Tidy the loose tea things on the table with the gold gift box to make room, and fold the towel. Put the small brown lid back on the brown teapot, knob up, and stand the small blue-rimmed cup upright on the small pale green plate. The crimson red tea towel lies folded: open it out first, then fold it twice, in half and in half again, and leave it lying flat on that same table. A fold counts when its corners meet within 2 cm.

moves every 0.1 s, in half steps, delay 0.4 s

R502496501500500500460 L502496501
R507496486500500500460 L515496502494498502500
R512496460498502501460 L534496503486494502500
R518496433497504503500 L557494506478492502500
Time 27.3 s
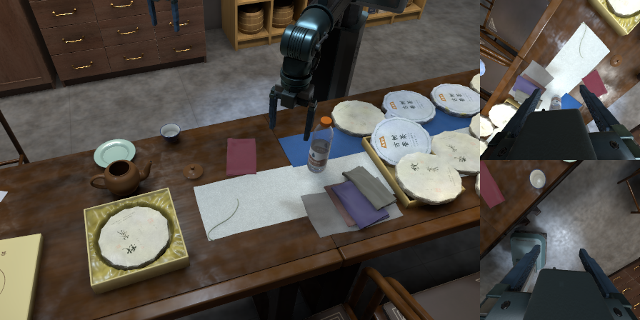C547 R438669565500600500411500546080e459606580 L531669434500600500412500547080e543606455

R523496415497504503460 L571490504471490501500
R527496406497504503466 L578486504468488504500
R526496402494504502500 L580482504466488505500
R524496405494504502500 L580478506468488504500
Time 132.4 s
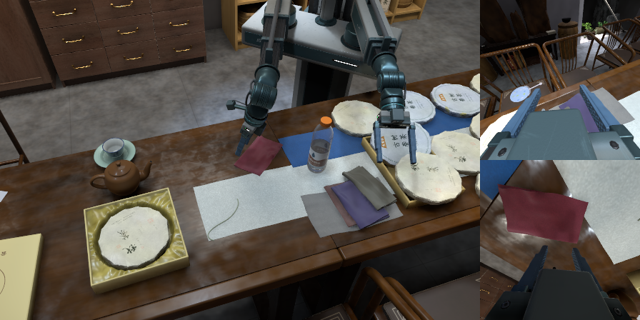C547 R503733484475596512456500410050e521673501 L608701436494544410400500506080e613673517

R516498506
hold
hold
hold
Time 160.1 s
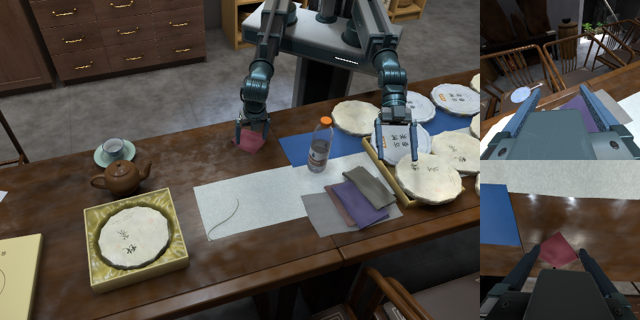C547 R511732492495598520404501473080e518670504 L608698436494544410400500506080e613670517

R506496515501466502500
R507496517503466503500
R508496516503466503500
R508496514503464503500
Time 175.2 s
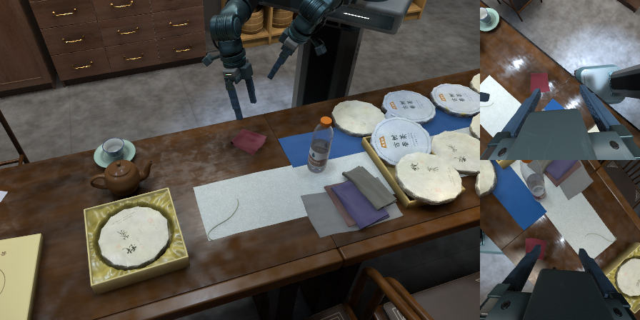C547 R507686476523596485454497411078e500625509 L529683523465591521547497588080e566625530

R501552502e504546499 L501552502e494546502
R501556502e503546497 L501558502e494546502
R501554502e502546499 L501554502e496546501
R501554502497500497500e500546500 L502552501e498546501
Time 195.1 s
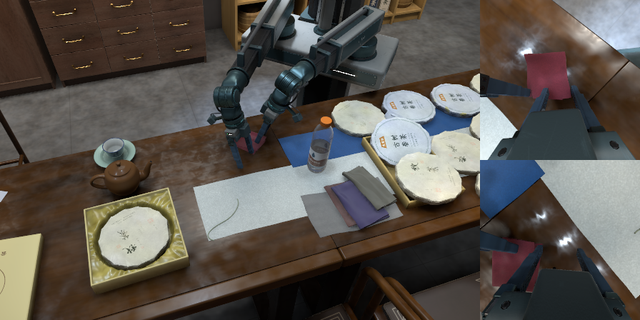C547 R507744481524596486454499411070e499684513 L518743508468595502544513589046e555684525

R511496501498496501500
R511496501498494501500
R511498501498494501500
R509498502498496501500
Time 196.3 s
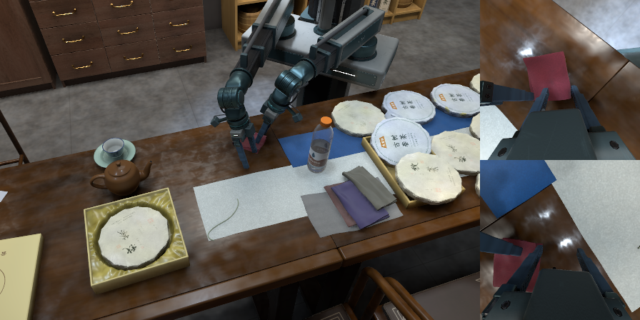C547 R511744482525596489464499407070e502684512 L518743508468595502544513589046e555684525

L510484491516502514500
R502498501 L509486494515502509500
L503492495510502506500
hold
L501498502
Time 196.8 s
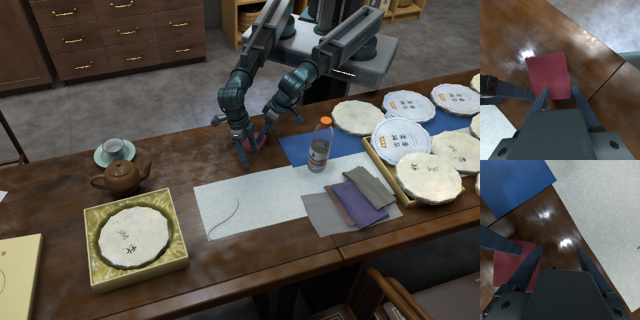C547 R511744481526596489464499407070e502684512 L519742507463593507544511589049e557684522

hold
hold
hold
hold
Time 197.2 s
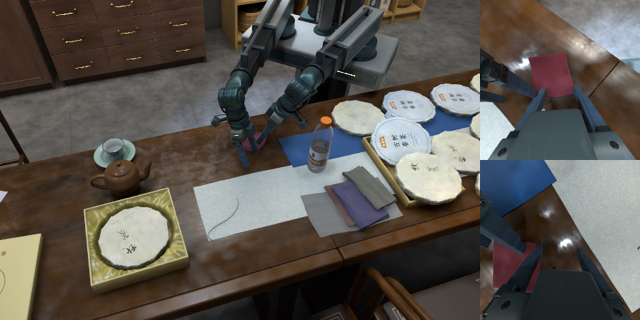C547 R511744482526596489464499407070e502684512 L520741506459590514545506589056e560684517

hold
L500498500499500498500
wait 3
L501498502499500498500
L499502502497500495500
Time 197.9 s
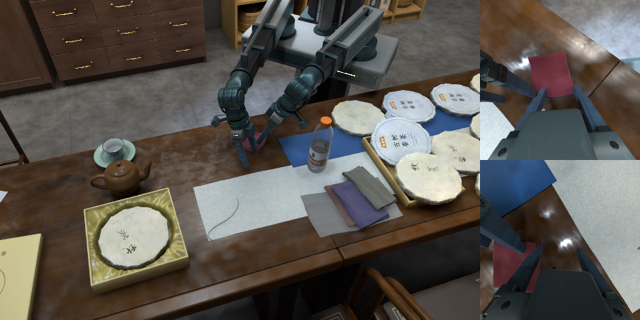C547 R511744482526596489464499407070e502684512 L520741506460590514545506589056e560684517

L495506503496500491500
L495506503495500489500
L499506502495500489500
L502504501496500491500
L501502502496500493500
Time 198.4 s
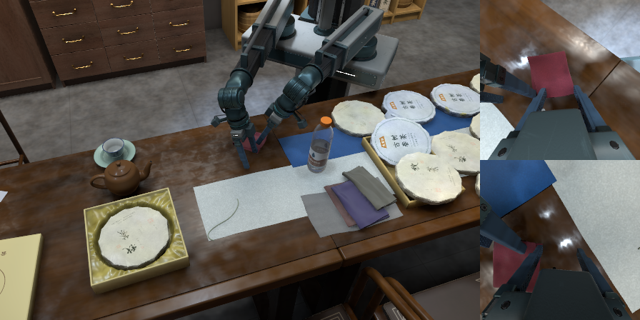C547 R511744482526596489464499407070e502684512 L519741506462592513545506589056e559684517

L500500500497500495500
L500500500
L501498502499500496500
L501498502
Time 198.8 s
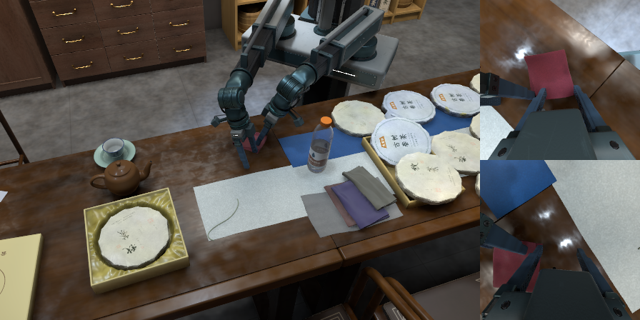C547 R511744482526596489464499407070e502684512 L519743506469594510546506589056e555684519

L501498502
L501498502498500499500
hold
R501498502500500500500 L501498502500500500500
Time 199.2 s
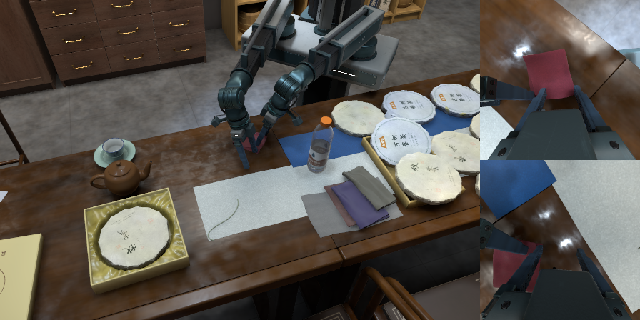C547 R511744482526596489464499407070e502684512 L519744506471595509546506589056e553684520

hold
hold
hold
hold
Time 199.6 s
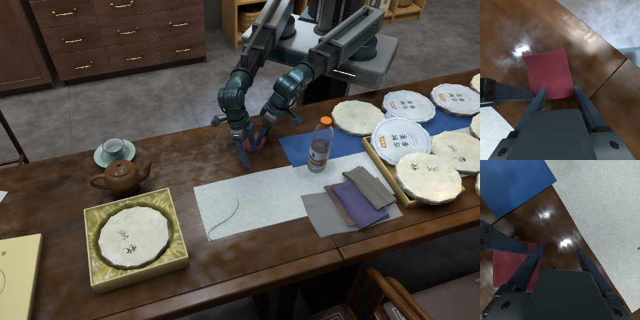C547 R511744482526596489464499407070e502684512 L519744506472596508546506589056e553684520

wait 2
L500498500
R503498503 L500498500499500498500
R503498505
R503498505
R503498505 L501498502498500501500
hold
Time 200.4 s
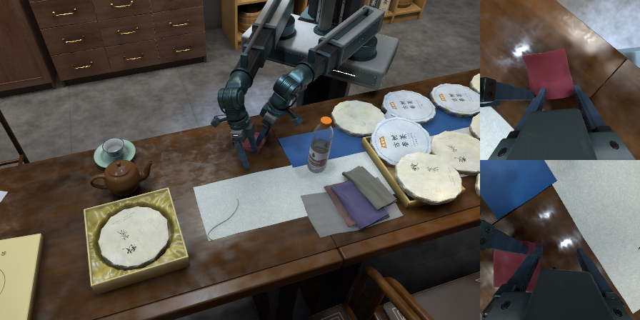C547 R511744482526596490464500407070e502684512 L519744506472596509546505589056e553684520

R503498505
R503498505
hold
hold
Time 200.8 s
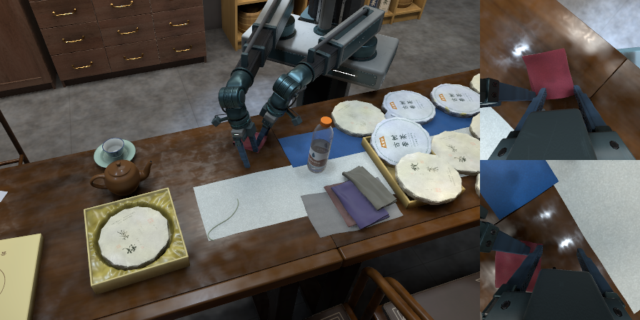C547 R512744482526596490464500407070e502684513 L519744506472596508546505589056e552684520

L500496500495500503500
L500496500491498506500
L502494499489498507500
L500494500489498505500
L500496500493500504500
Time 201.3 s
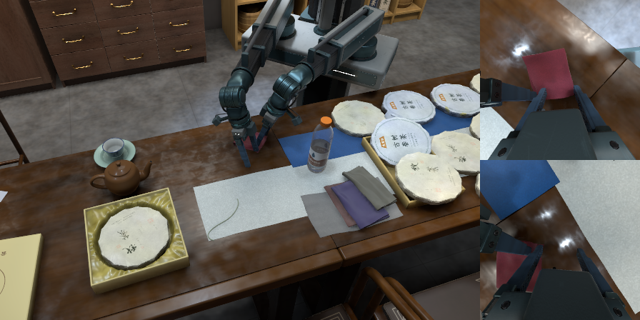C547 R512744483526596490464500407070e503684514 L519744506472596508546505589056e553684520

hold
hold
L501492502506500507491
L501488502512502513490
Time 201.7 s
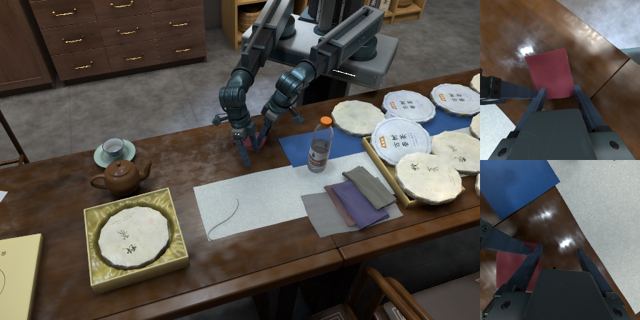C547 R512744483526596490464500407070e503684514 L519743506468595503544512589056e555684523

L502486501516502512490
R503498503 L502488499517504508500
L497492490515504502480
R503498503 L493496481512502499500
